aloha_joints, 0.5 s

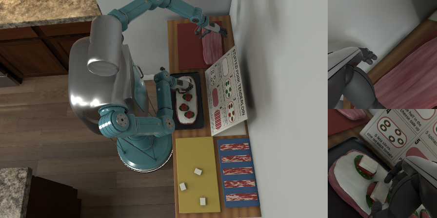R joints 39 -4 -89 86 0 -92 93, 344 91 895, 0 0 -100, 100 -9 0, 29, tips 16 17 107, 16 77 108, 7 43 73. L joints 78 48 -117 59 93 -17 12, 578 408 931, 0 0 -100, -100 10 0, 96, tips 15 32 111, 21 -125 112, 4 -125 113. Torso joints 452. Base. Camera 288 -636 2367, -4 39 -92, 99 -11 -9
[1.368, 0.830, -2.035, 1.034, 1.623, -0.298, 0.208, 1.00, 0.015, 0.032, 0.111, 0.021, -0.125, 0.112, 0.004, -0.125, 0.113, 0.678, -0.062, -1.545, 1.495, -0.009, -1.609, 1.617, 0.30, 0.016, 0.017, 0.107, 0.016, 0.077, 0.108, 0.007, 0.043, 0.073, 0.452, 0.000, 0.000, 0.000]

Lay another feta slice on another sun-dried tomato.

[1.370, 0.831, -2.037, 1.036, 1.619, -0.298, 0.212, 1.00, 0.014, 0.032, 0.110, 0.021, -0.125, 0.112, 0.004, -0.125, 0.113, 0.706, 0.048, -1.503, 1.710, 0.021, -1.741, 1.599, 0.30, 0.015, 0.017, 0.107, 0.016, 0.077, 0.108, 0.007, 0.044, 0.074, 0.451, 0.000, 0.000, 0.000]
